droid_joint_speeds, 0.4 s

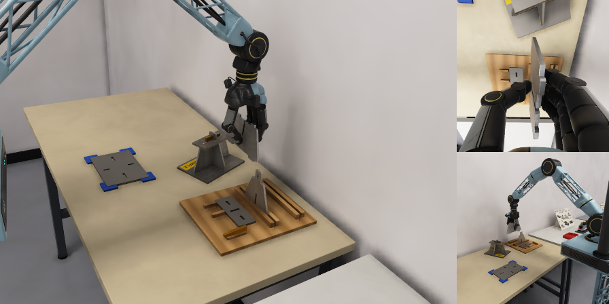R joints -14 42 -3 86 2 52 4, 806 150 1024, 2 0 -100, 99 11 1, 0, tips 0 -13 175, 30 11 178, 0 11 178, -30 11 178. Torso joints 563. Camera 269 -901 1614, 37 79 -48, 92 -39 6

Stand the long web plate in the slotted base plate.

[-0.26, -0.18, 0.01, 0.44, -0.02, -0.27, 0.25, 1.00, 0.000, 0.000, 0.000, 0.000, 0.000, 0.000, 0.000, 0.000, 0.000, 0.000, 0.000, 0.000, 0.000]
